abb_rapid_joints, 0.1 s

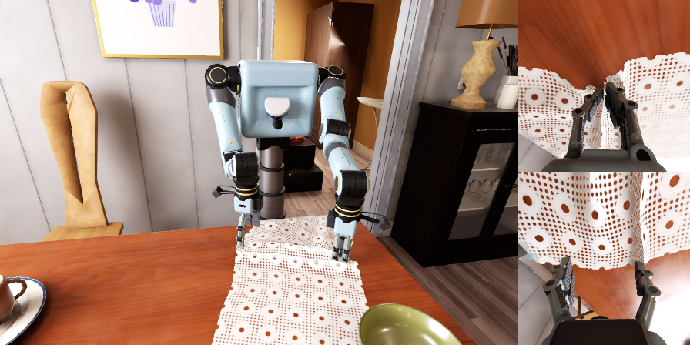R joints 29 -8 89 -7 -116 -63, 508 -187 36, -1 1 -100, 90 -44 -1, 94. L joints 60 -17 28 -9 -87 -104, 629 59 18, -1 1 -100, 88 -48 -1, 3. Torso joints 407. Camera 1190 -276 527, -91 16 -38, 17 99 2
T_ROB_R: MoveAbsJ [29.2,-7.8,89.2,-6.9,-115.8,-63.2], vmax, fine, tool0;
T_ROB_R: g_MoveTo 93.9;
T_ROB_L: MoveAbsJ [60.3,-16.7,28.2,-9.2,-87.0,-103.7], vmax, fine, tool0;
T_ROB_L: g_MoveTo 3.4;
Set_torso [407.1];

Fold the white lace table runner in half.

T_ROB_R: MoveAbsJ [29.1,-7.8,89.3,-6.8,-115.9,-63.2], vmax, fine, tool0;
T_ROB_L: g_MoveTo 6.2;
